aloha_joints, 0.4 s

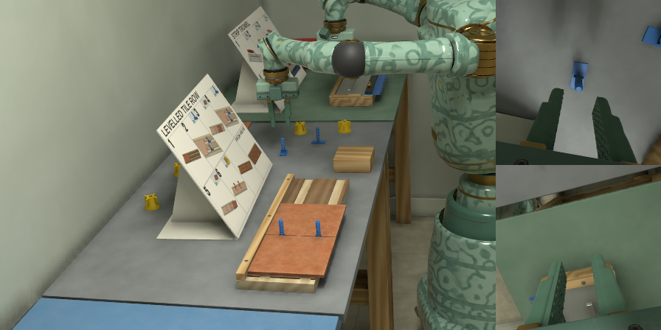R joints 119 59 -94 130 -114 113 -41, 400 -231 147, 0 0 -100, 97 -26 0, 26. L joints 108 11 -96 70 130 -105 171, 589 46 93, 0 0 -100, -98 18 0, 30. Torso joints 229. Base. Camera 601 2054 799, 4 -92 -38, -99 0 -10
[1.893, 0.198, -1.684, 1.217, 2.271, -1.833, 2.980, 0.28, 2.078, 1.032, -1.634, 2.274, -1.995, 1.969, -0.715, 0.24, 0.229, 0.000, 0.000, 0.000]

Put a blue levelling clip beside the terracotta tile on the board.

[1.859, 0.202, -1.692, 1.218, 2.229, -1.800, 2.971, 0.28, 2.078, 1.032, -1.634, 2.274, -1.995, 1.969, -0.715, 0.24, 0.229, 0.000, 0.000, 0.000]
